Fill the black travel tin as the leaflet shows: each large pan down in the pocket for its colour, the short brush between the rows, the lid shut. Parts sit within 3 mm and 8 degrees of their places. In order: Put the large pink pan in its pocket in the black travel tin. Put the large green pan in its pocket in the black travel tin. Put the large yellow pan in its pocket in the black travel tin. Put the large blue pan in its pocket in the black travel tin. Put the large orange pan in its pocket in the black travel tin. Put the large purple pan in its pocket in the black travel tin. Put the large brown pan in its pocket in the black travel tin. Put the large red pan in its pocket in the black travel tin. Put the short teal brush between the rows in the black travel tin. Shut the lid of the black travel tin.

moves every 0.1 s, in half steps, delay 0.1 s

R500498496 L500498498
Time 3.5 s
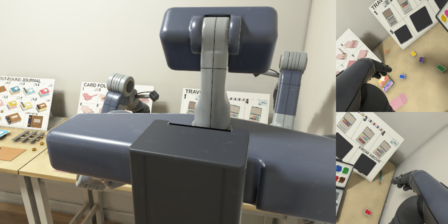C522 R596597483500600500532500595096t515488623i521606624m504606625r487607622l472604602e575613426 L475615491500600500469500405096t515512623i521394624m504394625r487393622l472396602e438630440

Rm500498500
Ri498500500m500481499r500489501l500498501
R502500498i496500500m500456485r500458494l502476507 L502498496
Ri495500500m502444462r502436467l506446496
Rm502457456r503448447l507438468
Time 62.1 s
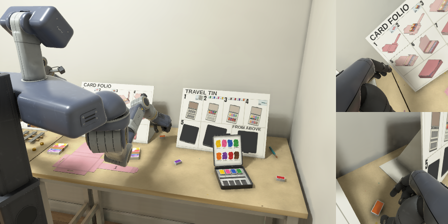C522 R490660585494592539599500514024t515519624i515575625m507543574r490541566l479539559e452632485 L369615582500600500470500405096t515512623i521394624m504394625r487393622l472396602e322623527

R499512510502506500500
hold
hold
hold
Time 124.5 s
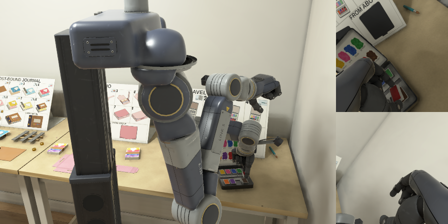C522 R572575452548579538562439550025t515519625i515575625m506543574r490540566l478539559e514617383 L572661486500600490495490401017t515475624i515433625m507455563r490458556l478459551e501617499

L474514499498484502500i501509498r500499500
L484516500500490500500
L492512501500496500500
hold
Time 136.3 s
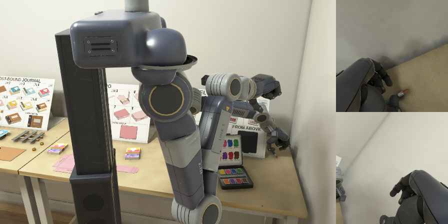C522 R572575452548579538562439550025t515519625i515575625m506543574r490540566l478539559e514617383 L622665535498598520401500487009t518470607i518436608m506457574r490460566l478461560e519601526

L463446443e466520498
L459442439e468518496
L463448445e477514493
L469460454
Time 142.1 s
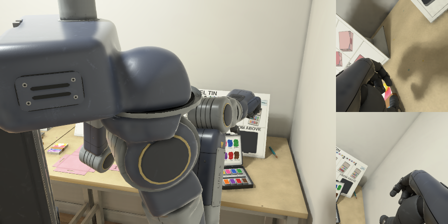C522 R545575418534579550544439566025t515519625i515575625m506543574r490540566l478539559e511617335 L468666544471596501497500400009t518470607i518436608m506457574r490460566l478461560e442616448

L485518506
hold
L498500498
hold
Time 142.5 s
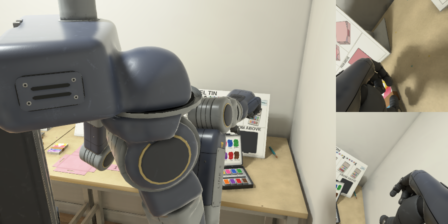C522 R545575418534579550544439566025t515519625i515575625m506543574r490540566l478539559e511617335 L466669545470596501499500400009t518470607i518436608m506457574r490460566l478461560e442615449

hold
L509496493
L520494488
L539484479500506500500
L556476471500512500500
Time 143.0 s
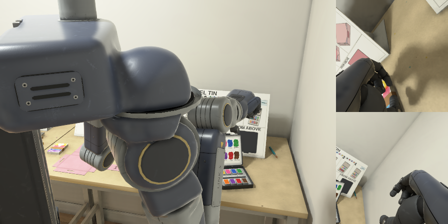C522 R545575418534579550544439566025t515519625i515575625m506543574r490540566l478539559e511617335 L469668543470596501499501400009t518470607i518436608m506457574r490460566l478461560e443616448

L573466465498520502500
L583460462496530501500
L588464455498536502500
L587472446498536504500e504502499
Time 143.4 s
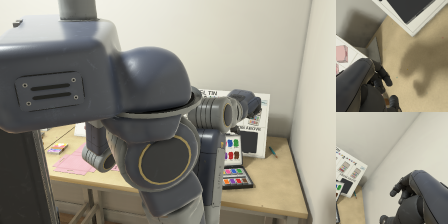C522 R545575418534579550544439566025t515519625i515575625m506543574r490540566l478539559e511617335 L486661536470595505480499402009t518470607i518436608m506457574r490460566l478461560e445616447

L586484440500536504500e504502499
L584492438500536502500
L585498434500536502500
L587500432502534502500
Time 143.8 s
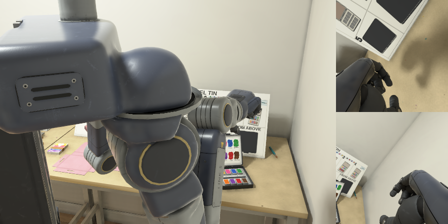C522 R545575418534579550544439566025t515519625i515575625m506543574r490540566l478539559e511617335 L505658523470594513454497411009t518470607i518436608m506457574r490460566l478461560e446617446

L587502432502534502500
L587504432502534502500e512496520
L587508432504534500500e515494528
L589510434504534500500
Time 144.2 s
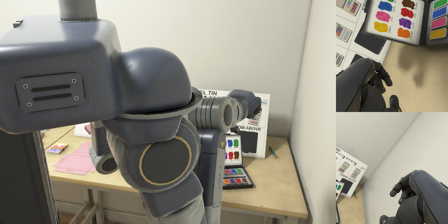C522 R545575418534579550544439566025t515519625i515575625m506543574r490540566l478539559e511617335 L525659509472593522432498426009t518470607i518436608m506457574r490460566l478461560e449616449

L590506441504534500500
L592500445504534499500
L587494450504530499500
L578490455502524498500
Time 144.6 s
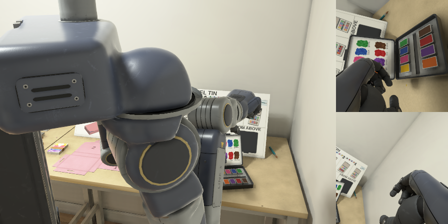C522 R545575418534579550544439566025t515519625i515575625m506543574r490540566l478539559e511617335 L546660496479592532416499446009t518470607i518436608m506457574r490460566l478461560e458613458

L565488464502518498500
L552488470500512498500
L535492478
L520494484
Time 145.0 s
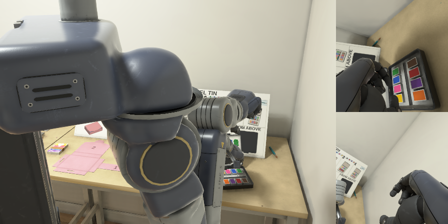C522 R545575418534579550544439566025t515519625i515575625m506543574r490540566l478539559e511617335 L560658489483592535410500456009t518470607i518436608m506457574r490460566l478461560e466610463

L509496491
Le505494509
hold
hold
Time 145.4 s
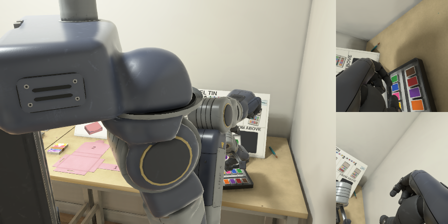C522 R545575418534579550544439566025t515519625i515575625m506543574r490540566l478539559e511617335 L562658488483592535410500456009t518470607i518436608m506457574r490460566l478461560e468609464

hold
B503506496
B509515489
B516526481
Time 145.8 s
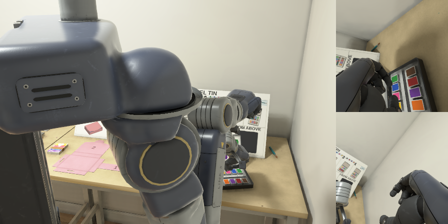C522 R546574418535579550544439565025t515519625i515575625m506543574r490540566l478539559e511617338 L563657488484592536410501457009t518470607i518436608m506457574r490460566l478461560e470609467

B521535474
B526543468
L499502506500500500500 B530548464
B532552462
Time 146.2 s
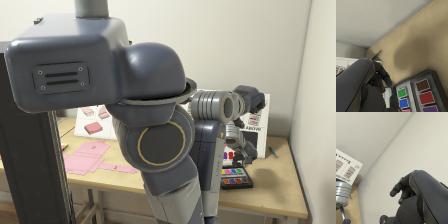C522 R553575430539579547550439562025t515519625i515575625m506543574r490540566l478539559e511617353 L576658498487592537406501465009t518470607i518436608m506457574r490460566l478461560e482609486

B533553461
B533552461
B531549463
B527544467
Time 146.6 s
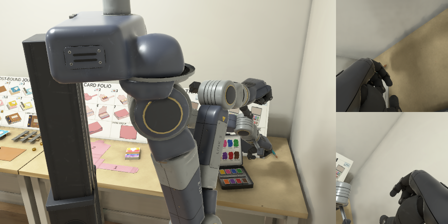C522 R564575445544579542557439555025t515519625i515575625m506543574r490540566l478539559e513617373 L596658510491592538403501477009t518470607i518436608m506457574r490460566l478461560e501609508

L497496496 B523537472
B518529478
B511519485
B505509493
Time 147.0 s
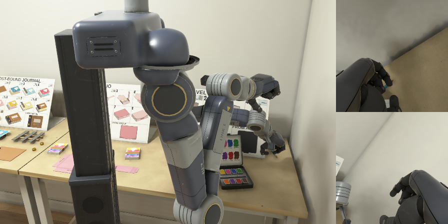C522 R573575454547579538561439551025t515519625i515575625m506543574r490540566l478539559e515617385 L609658516494592538401500484009t518470607i518436608m506457574r490460566l478461560e512609520

hold
hold
hold
hold
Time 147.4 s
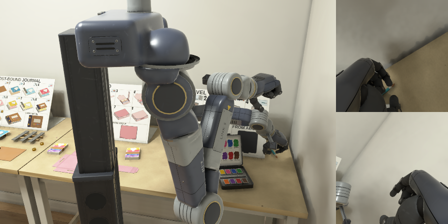C522 R573574453548579538561439550025t515519625i515575625m506543574r490540566l478539559e516617385 L610657515495592539401501485009t518470607i518436608m506457574r490460566l478461560e513609521

hold
hold
hold
hold
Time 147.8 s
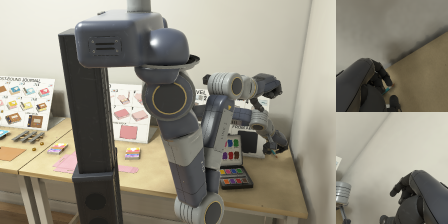C522 R574575454548579538562439550025t515519625i515575625m506543574r490540566l478539559e516617385 L610658516495592539401501485009t518470607i518436608m506457574r490460566l478461560e513609521

hold
L503502506
L508508519500496500500
L516514534504492500500
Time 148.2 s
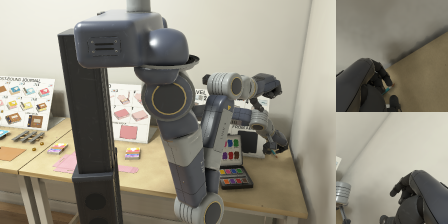C522 R573575454548579538561439550025t515519625i515575625m506543574r490540566l478539559e516617385 L611658517494592539401501485009t518470607i518436608m506457574r490460566l478461560e514608521

L526520548506490501500
L537522557
L543522558502504498500
L540518551498508498500
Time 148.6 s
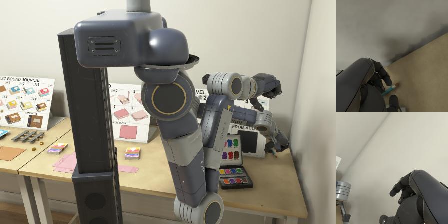C522 R573575454548579538562439550025t515519625i515575625m506543574r490540566l478539559e516617385 L618663528492591541402500480009t518470607i518436608m506457574r490460566l478461560e521604523

L529516542496508500500
L517514528496506500500
L506514515
hold
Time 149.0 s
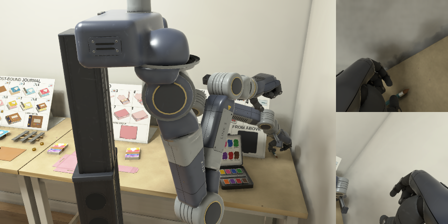C522 R573575454548579538561439550025t515519625i515575625m506543574r490540566l478539559e516617385 L624667537494592539401500485009t518470607i518436608m506457574r490460566l478461560e525601524

L498500500500500498500
hold
hold
L498508502
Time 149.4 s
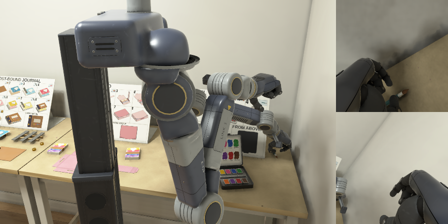C522 R573575454548579538561439550025t515519625i515575625m506543574r490540566l478539559e516617385 L624668537494592539401501485009t518470607i518436608m506457574r490460566l478461560e525601524

L497520506
L497526506
L498526504
L496520503
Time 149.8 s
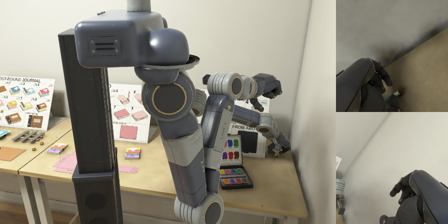C522 R573575454548579538562439550025t515519625i515575625m506543574r490540566l478539559e516617385 L624673538494592539401500485009t518470607i518436608m506457574r490460566l478461560e526601523

L496512501
hold
hold
hold
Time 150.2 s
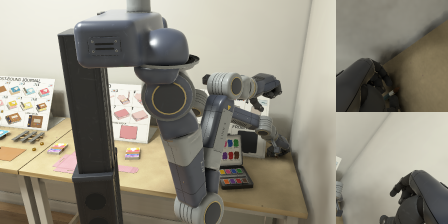C522 R573575454548579538561439550025t515519625i515575625m506543574r490540566l478539559e516617385 L624675539495592539401501485009t517470606i518436607m506457574r490460566l478461560e526601522

L492504497
L488504497
hold
Li499500501
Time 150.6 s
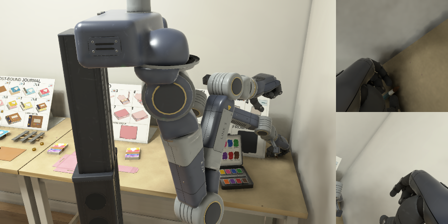C522 R573575454548579538562439550025t515519625i515575625m506543574r490540566l478539559e516617385 L623675538495592539401501485010t517470606i518436608m506457574r490460566l478461560e525602522

hold
hold
Lt500495500i500505500
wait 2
Li500505500
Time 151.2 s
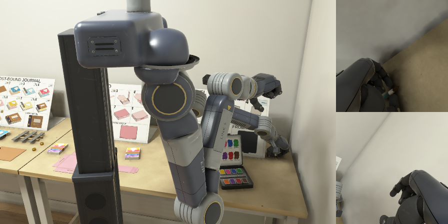C522 R573575454548579538561439550025t515519625i515575625m506543574r490540566l478539559e516617385 L623675538495592539401501485004t517466606i518439607m506457574r490460566l478461560e525602522

hold
Lt500499500i500504501
Lt500498500i500504501
Li500504501
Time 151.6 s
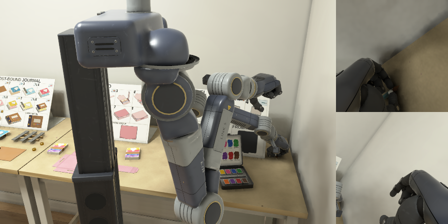C522 R573575454548579538561439550025t515519625i515575625m506543574r490540566l478539559e516617385 L623675538495592539401501485000t517465606i518443607m506457574r490460566l478461560e525602522

Lt500497500i500505500
Lt500501499i500501499l501500499
L494502499t500499499i500501499m500500498r500500498l501500498
L494496497m500500497r500500497l501500497
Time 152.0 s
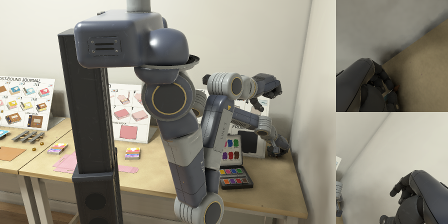C522 R573575454548579538561439550025t515519625i515575625m506543574r490540566l478539559e516617385 L623675538495592539401501485000t517464606i519445607m506457574r490460566l479461560e525602522

L496488498t501498499i500502500m500500497
L499476490500498500500m500500497r500500497l500500498e501496508
L499464474498496500500l500499498e501496504
L502462452496490498500i500502499m500499498r500499498e509498491
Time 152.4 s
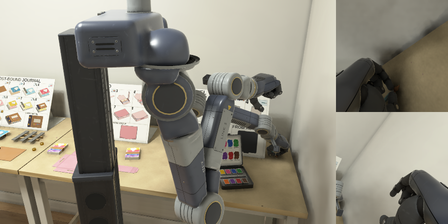C522 R573575454548579538561439550025t515519625i515575625m506543574r490540566l478539559e516617385 L623671537494592539401501484000t518464606i519446608m506457570r490460563l479461557e524602524

L503468428494480497500r500499498e521498476
L495480413494476499500l500500499
L477492408494474501500
L460504414496476501500
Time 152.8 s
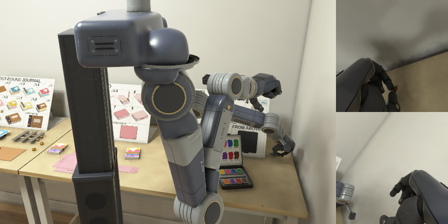C522 R573575454548579538562439550025t515519625i515575625m506543574r490540566l478539559e516617385 L622666520490594533405501469000t518464606i519446607m506456569r490459561l479460555e527603517

L449510427498482502500
L449516443500488502500
L457520456502492500500
L469520470504496500500
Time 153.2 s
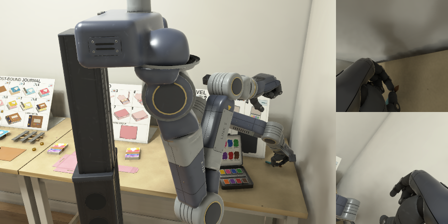C522 R573575454548579538561439550025t515519625i515575625m506543574r490540566l478539559e516617385 L612669506485594531409500457000t518464606i519446607m506456569r490459561l479460555e524607512

L484518484502498500500
L493514493
Lt499498500
Lt500499500i500501500
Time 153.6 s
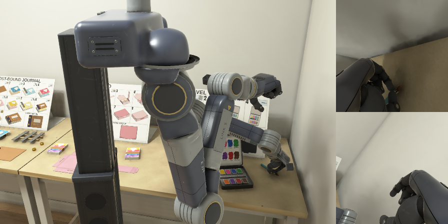C522 R573575454548579538562439550025t515519625i515575625m506543574r490540566l478539559e516617385 L609673502485594531410501456000t518463605i519447607m506456569r490459561l479460555e523608510

Lt500499500
Lt500496501i500502501m500501506r500501506l500501505
hold
L498504500t500496501
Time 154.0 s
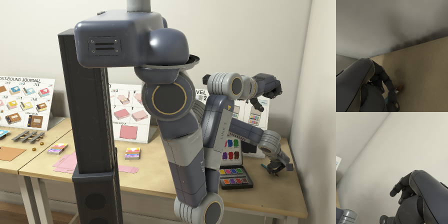C522 R573575454548579538561439550025t515519625i515575625m506543574r490540566l478539559e516617385 L609673502485594531410500456000t518461606i519448608m506457571r490460563l478461557e523608510

L498510498t500499499i500502499r500500501
L498514498t501498498i501504498m500499498r500499498l501499498
L496516500m500500497r500500497
L496514500m500500497r500500497l501500497
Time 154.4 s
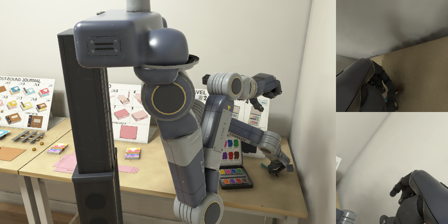C522 R573574454548579538561439550025t515519625i515575625m506543574r490540566l478539559e516617385 L609673502486594532410501456000t517459605i519448608m506457573r490460565l479461559e524608510

Lt501499501m500500497r500500497l500500498
L494512499m500500497l500500498
hold
hold
Lt501500502i500502499r499499499
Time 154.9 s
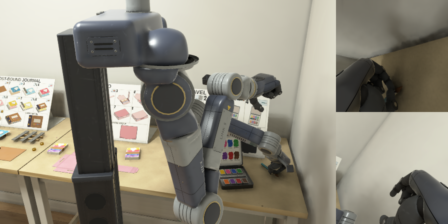C522 R573575454548579538561439550025t515519625i515575625m506543574r490540566l478539559e516617385 L610674502486594531410501456000t516459604i519448608m507457569r490460561l479460556e524608510

Lt501504502i499497499m500500502r500500501l500500501
Lt502508503i499492500m500500505r500500503l500500503
Lt502510503i499491500r500501505l500501504
Lt502511504m500500502r500500502
Lt502511505m500500502r500500502
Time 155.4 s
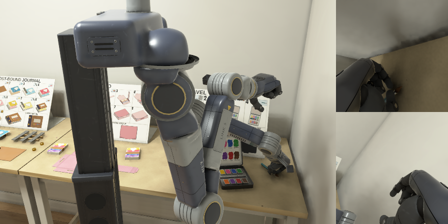C522 R573575454548579538562439550025t515519625i515575625m506543574r490540566l478539559e516617385 L610674502486594531410501456000t516462602i518439608m507457573r490460565l479461559e524608510

Lt502511506
Lt502510505
L496506501502500500500t502504503
L498496500t500501500
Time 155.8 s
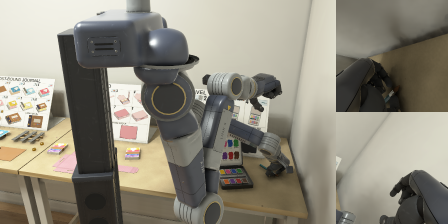C522 R573575454548579538561439550025t515519625i515575625m506543574r490540566l478539559e516617385 L609675502485594532410501456009t518472606i518439607m507457575r490460566l479461560e524608510

L496490500t500496499i500503499m500500498r500500499l500499499
L498482500t500492497i501506497m500500497r500500497l501500497
L498478502496502498500t500491497i501507497m500500497l501499497e496498514
L495476505491504495500t499500501i499497502m500500501r500500501l500500501e479504520
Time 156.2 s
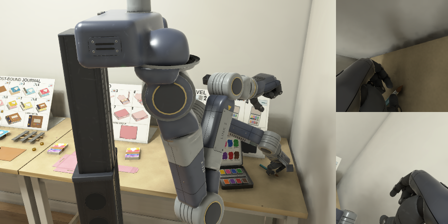C522 R573575454548579538561439550025t515519625i515575625m506543574r490540566l478539559e516617385 L609672502486594531410501457000t518465605i519443605m507457572r490460564l479461557e523608511

L490480515483508494500l500500502
L488484519477510491500i499494502
L487488521475512489500
L487490521477512491500
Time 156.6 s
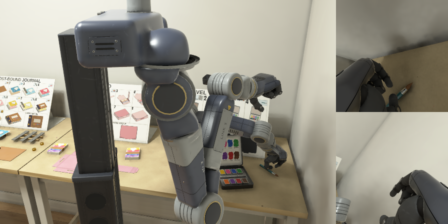C522 R573575454548579538561439550025t515519625i515575625m506543574r490540566l478539559e516617385 L607669506494598516407500463006t517468607i518438608m507457574r490460566l479461559e511612515

L490494519479510491500
L492498515483508494500
L493502511486506496500
L495504507490502497500
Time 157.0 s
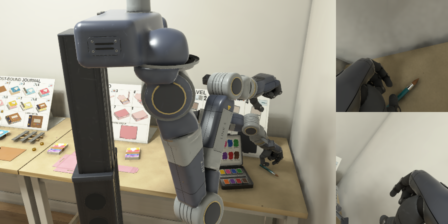C522 R573575454548579538562439550025t515519625i515575625m506543574r490540566l478539559e516617385 L606668509499600503405500469006t517468607i518438608m507457574r490460566l479461559e503614515

L498504504494500497500
hold
hold
hold
L494502499500490500500t501502500i500498500
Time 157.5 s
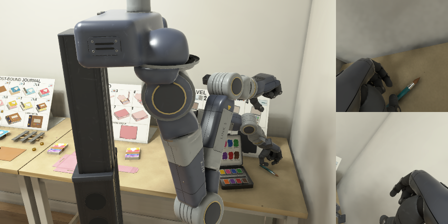C522 R573575454548579538562439550025t515519625i515575625m506543574r490540566l478539559e516617385 L606669509500600500405500469006t517468607i518438608m507457574r490460566l479461559e502614515

L492506499500480500500
L492512497502478500500
L492516497502480500500
L494520499500486500500
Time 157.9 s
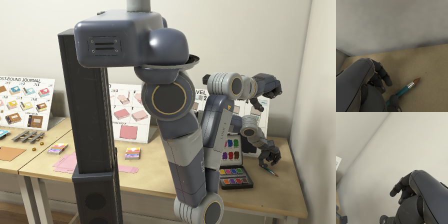C522 R573575454548579538561439550025t515519625i515575625m506543574r490540566l478539559e516617385 L605671509500600501410500457009t518470607i518436608m507457574r490460566l479461559e503615512

L496522500
L496518500500498500500
L496512500
hold
